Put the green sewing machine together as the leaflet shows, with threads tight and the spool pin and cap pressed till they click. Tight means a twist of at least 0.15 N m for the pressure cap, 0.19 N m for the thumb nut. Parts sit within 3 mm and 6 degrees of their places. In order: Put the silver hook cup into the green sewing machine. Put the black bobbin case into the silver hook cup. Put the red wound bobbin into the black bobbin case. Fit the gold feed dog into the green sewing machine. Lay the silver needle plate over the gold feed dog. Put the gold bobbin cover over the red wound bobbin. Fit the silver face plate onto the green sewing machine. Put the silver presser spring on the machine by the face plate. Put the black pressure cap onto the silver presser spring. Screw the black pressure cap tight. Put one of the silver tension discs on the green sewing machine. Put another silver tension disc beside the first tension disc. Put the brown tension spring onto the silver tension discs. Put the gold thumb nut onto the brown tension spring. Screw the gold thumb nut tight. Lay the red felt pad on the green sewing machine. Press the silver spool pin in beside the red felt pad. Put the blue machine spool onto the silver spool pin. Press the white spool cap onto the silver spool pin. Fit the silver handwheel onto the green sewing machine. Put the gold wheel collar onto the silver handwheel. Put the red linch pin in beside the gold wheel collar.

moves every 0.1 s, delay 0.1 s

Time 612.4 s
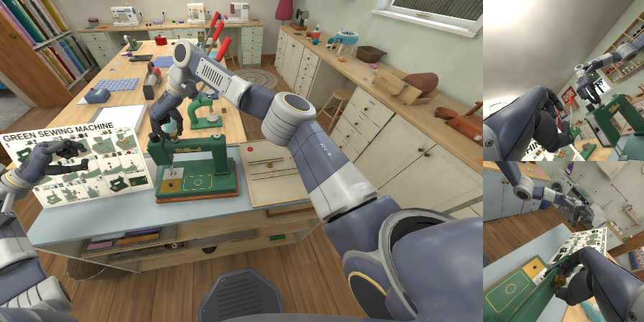C549 R443589356500600500408500461020t515527624i524561625m506562625r490541566l479539559e526553325 L388588332568541561471591471012t517472606i517434608m506457574r490460566l479461559e396613245 E489550

Rt502521493i498490496m500490496r500500497l501500497
R501499499500502500500t502526491i498487495m500487494r500500497l501501497
R501499498500505500500
R501499498500509500500i498486495m499487494r500500497l500500498
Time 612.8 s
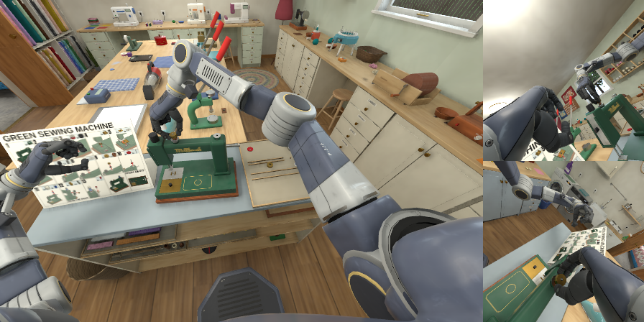C549 R443589356500600500407500464017t515528624i523560625m507561625r490541561l479540555e528553325 L388588332568541561471591471012t517472606i517434608m506457574r490460566l479461559e396613245 E489550

R501499499500513500500i498487496r500501497l500500498e514497504
R501499499500516500500
R501499499500517500500r500501497l500501498
R501499499500516501500
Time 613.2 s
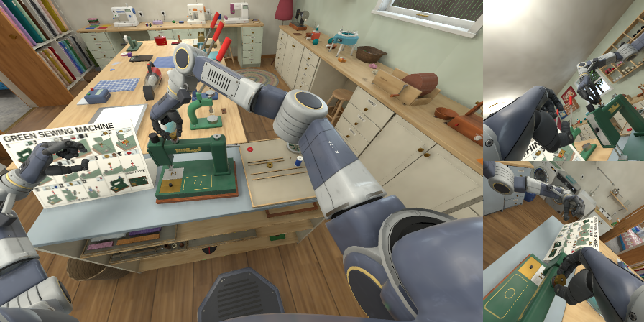C549 R443589356500600500402500483017t514528624i523560625m506561625r490541558l479540553e533553326 L388589332568541561471591471012t517472606i517434608m506457574r490460566l479461559e396613245 E489550

R501500499500516501500
R501500499500516500500t503527490r500501499l500501499
R501500499500516500500e509491500
R501500499500516500500
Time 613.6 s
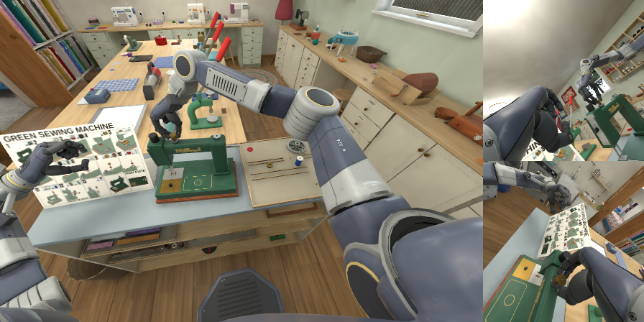C549 R443589356500600500400500507017t514528624i523560625m506561625r490542557l478541552e539552327 L388589332568541561471591471012t517472606i517434608m506457574r490460566l479461559e395613245 E489550

R501500499500516500500
R501500499500517500500
R501500499500517500500t503529489i498487495m500487494r499501499l500500499
R502500499500514500500t504532487i498485494m500485493
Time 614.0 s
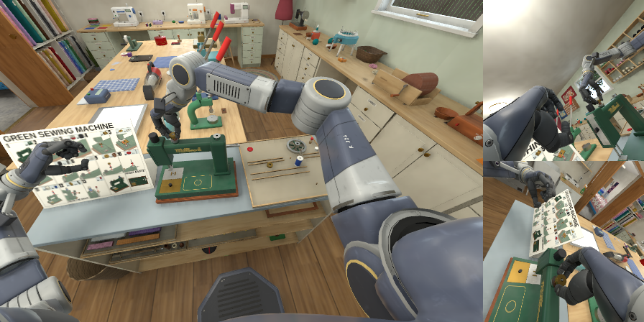C549 R443589356500600500405500532017t514528624i523560625m506561625r490542556l478541552e542547327 L388589332568541561471591471012t517472606i517434608m506457574r490460566l479461559e395613245 E489550

R502500499500511500500t504531488i498486494e500490497
R502499499500507500500t503527490i498488495m499487494
Rt504530488i497487495m499485493
Rt505534486i497485494m499483492
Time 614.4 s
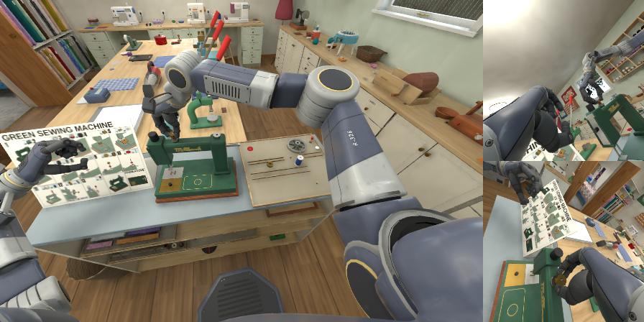C549 R443588356500600500411500545017t514528624i524559625m506561625r490543556l478542551e543542326 L388588332568541561471591471012t517472606i517434608m506457574r490460566l479461559e395612245 E489550

Rt504527490i497489496m499487494
R501500499t504526490
hold
hold
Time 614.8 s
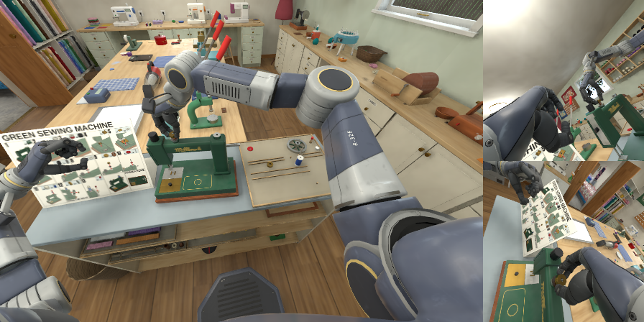C549 R443588356500600500411500545017t514529624i523560625m505561625r490543556l478542551e543542326 L388588332568541561471591471012t517472606i517434608m506457574r490460566l479461559e395612245 E489550

R501500499500504500500i498488495
R502500499500509500500
R502500499500514500500
R502499499500517500500
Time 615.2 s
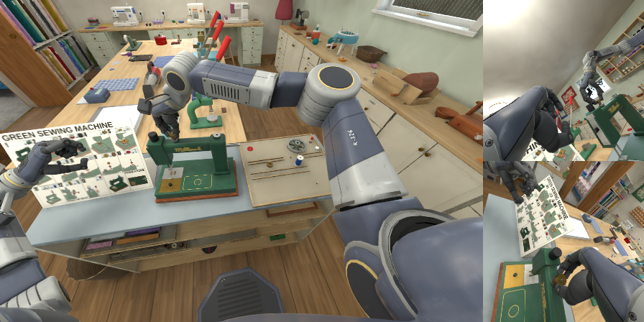C549 R443588356500600500417500556017t514529624i523560625m505561625r490543556l478542551e542539326 L388588332568541561471591471012t517472606i517434608m506457574r490460566l479461559e395612245 E489550

R502499499501519500500
R502499500501519500500e490486495
R502499500500519500500e488487494
R502499500500518500500
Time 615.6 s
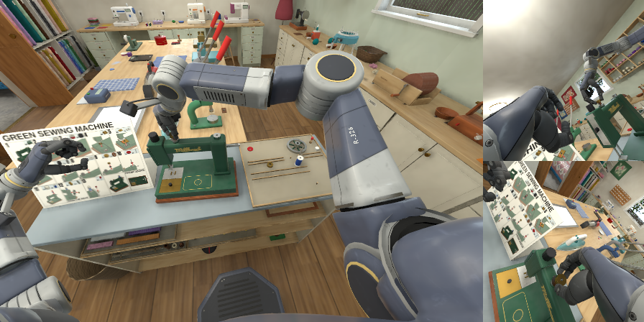C549 R443589356500600500436500577017t515529624i524560625m505561625r490543556l478542551e539534323 L388588332568541561471591471012t517472606i517434608m506457574r490460566l479461559e396613245 E489550

R502499500500515500500
R502499499500511500500
R502498499500506500500
hold
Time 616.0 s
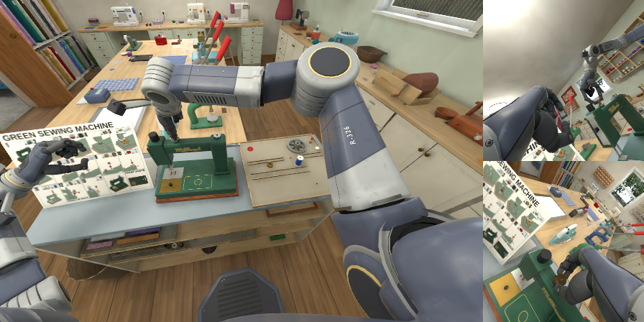C549 R443589356500600500450500586017t515529624i524560625m505561625r490543556l478542551e536532322 L388588332568541561471591471012t517472606i517434608m506457574r490460566l479461559e396612245 E489550

hold
R502499499500504500500
R502500500500508500500
R502500499500513500500t502526491
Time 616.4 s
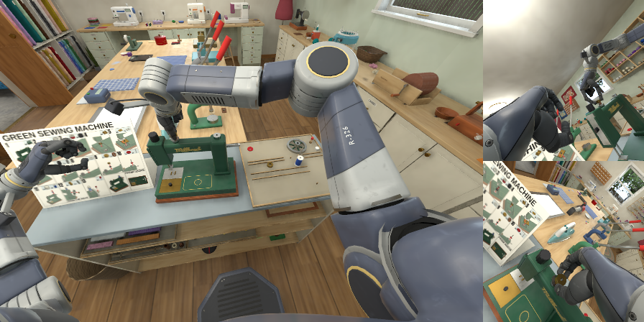C549 R443589356500600500455500589017t515529624i524560625m505561625r490543556l478542551e534532322 L388588332568541561471591471012t517472606i517434608m506457574r490460566l479461559e396612245 E489550

R502499499500517500500e483496494
R502500499500519500500e480496492
R502500499500519500500e480499493
R502499499500519500500e480502494
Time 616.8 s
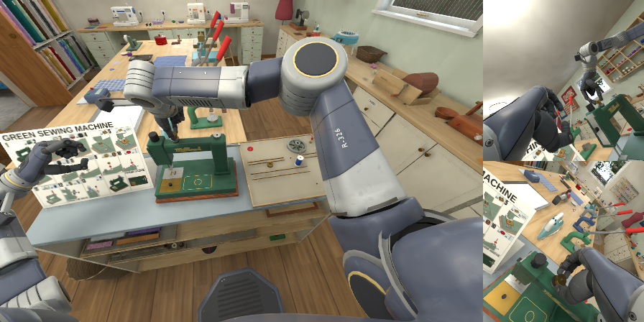C549 R443588356500600500478500597017t514529624i524560625m505561625r490543556l478542551e529530319 L388588332568541561471591471012t517472606i517434608m506457574r490460566l479461559e396612245 E489550

R502499499500518500500m501486494e480503494
R502499499500515500500e483503494
R502499499500511500500i498488496
hold
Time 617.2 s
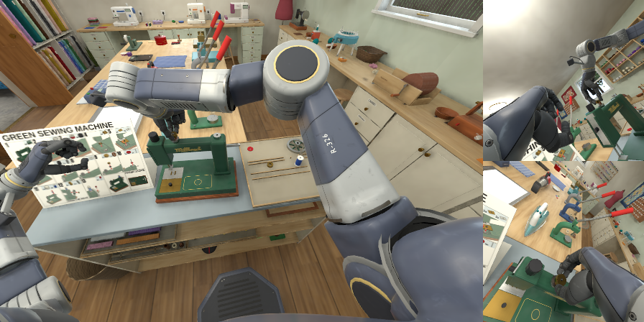C549 R443588356500600500502500600017t514528624i524560625m507561625r490543556l478542551e522530317 L388588332568541561471591471012t517472606i517434608m506457574r490460566l479461559e396612245 E489550

hold
Rt504528489i497488495
Rt504532487i497486495m498483492
R502500499500501500500t504526490i498488496m498486493
Rt505530488i498487495m498484492
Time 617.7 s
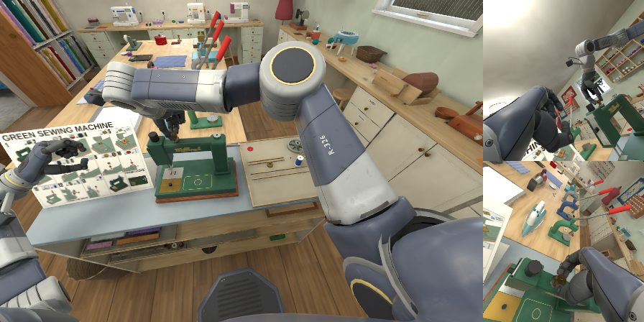C549 R443588356500600500505500600017t513529624i524560625m507561625r490543556l478542551e521531316 L388588332568541561471591471012t517472606i517434608m506457574r490460566l479461559e396612245 E489550

R502499499t506533486i497485494m498482491
Rt506536484i496483493m499480490
R502499499500504500500
R502500499500508500500
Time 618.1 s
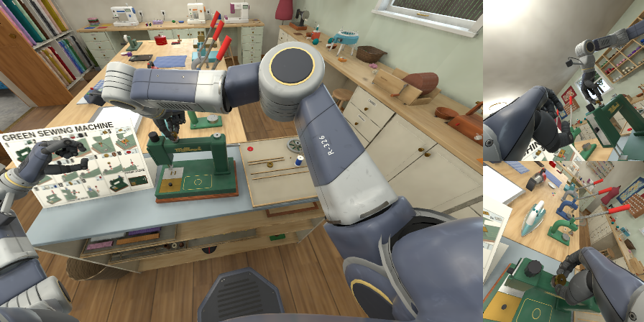C549 R443588356500600500506500600017t514528624i524559625m510561625r490543556l478542551e520531316 L388588332568541561471591471012t517472606i517434608m506457574r490460566l479461559e396612245 E489550

R500500498500513500500t505534485i497485494m494483491
R501500498500517500500t505528490i498489496m494486493
R501501499500519500500t506530488i497488495m496484492
R502501499500519500500t506526490i497489496m499485493
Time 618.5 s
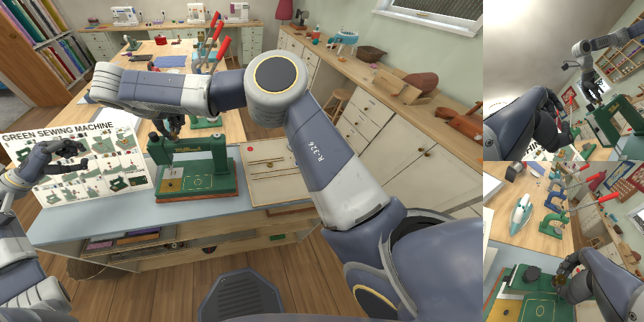C549 R443589356500600500527500596016t513529624i524559625m506561625r490543556l478542551e515533314 L388588332568541561471591471012t517472606i517434608m506457574r490460566l479461559e396612245 E489550

R502500499500519500500t506530488i497487495m500484492
R502500499500518500500t507533486i497485494m499482491
R502500499500515500500t507537483i497483493m499481490
R501499498500511500500
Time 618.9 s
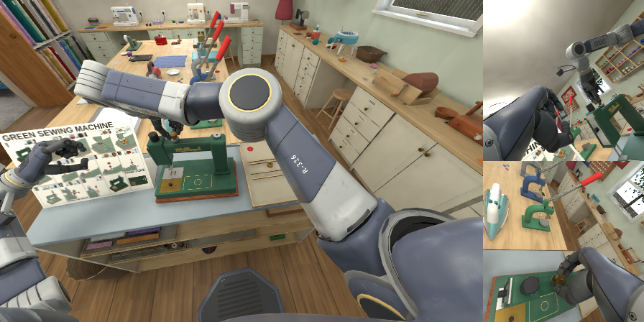C549 R443589356500600500554500584017t514529624i524560625m507561625r490543556l478542551e504538309 L388588332568541561471591471012t517472606i517434608m506457574r490460566l479461559e396612245 E489550

hold
Rm495479489
R501499499500500500500
hold
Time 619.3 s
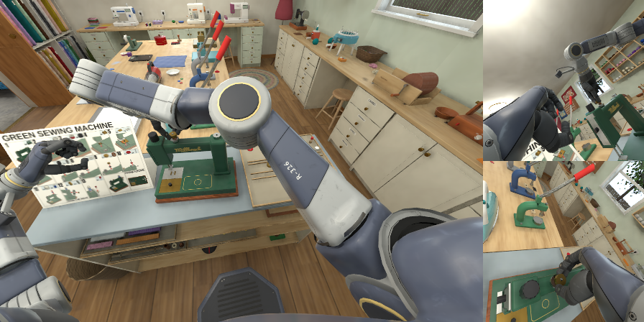C549 R443589356500600500558500581016t513529624i524560625m507561625r490543556l478542551e502539307 L388588332568541561471591471012t517472606i517434608m506457574r490460566l479461559e395612245 E489550

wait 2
Rt506528489i497487495m500485492
Rt502510498i499496499m500495498
Rt500499500i500501500m500501500
Rt500498500i500502500m500502500
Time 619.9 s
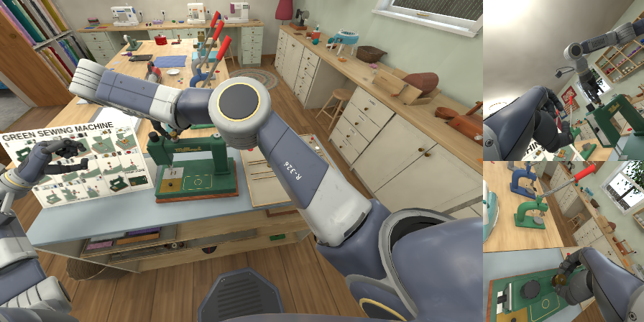C549 R443588356500600500558500581018t513528624i524560625m505562625r490543556l478542551e502539307 L388588332568541561471591471012t517472606i517434608m506457574r490460566l479461559e396612245 E489550

R502500498t500498500i500503500m500503500
Rt500497500i500504500m500504500
Rt501494500i500510500m500508500r500498504l500499504
Rt502496500i500508500m501506500r500499503l500499503
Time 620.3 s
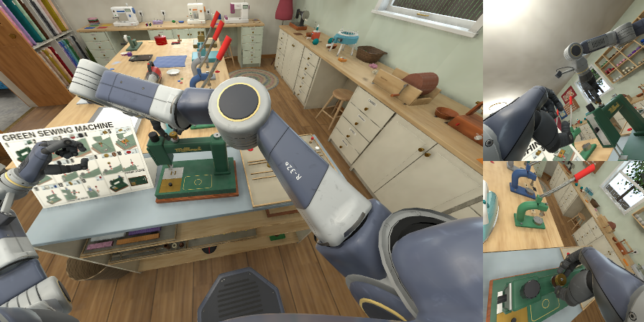C549 R443589356500600500559500581025t513525624i524564625m505566625r490543556l478541551e502539307 L388588332568541561471591471012t517472606i517434608m506457574r490460566l479461559e396613245 E489550

Rm501504500r500498507l501498506
Rt501500500r500500504l501500503
Rl500501503
R502499499501496500500r500500502l500500502e502495501
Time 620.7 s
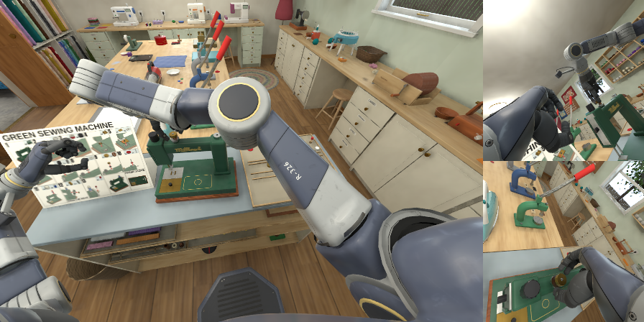C549 R443589356500600499559500581034t515522624i524571625m506571625r490541562l478540557e502539307 L388588332568541561471591471012t517472606i517434608m506457574r490460566l479461559e396612245 E489550

R501499499501492500500r500500502l500500502
R502499499500487500500
R502499499500483501500r500500502l501500501
R502499499500482501500
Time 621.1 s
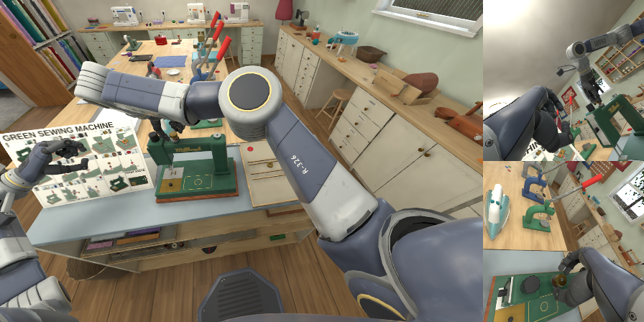C549 R443589356501600500546500589034t515522624i524571625m506571625r490541564l478540558e506536309 L388588332568541561471591471012t517472606i517434608m506457574r490460566l479461559e396613245 E489550

R501499499500481500500r500499501
R501499499500481500500l500499501e517493508
R501499499500482500500e518492507
R501499499500482500500e517495507
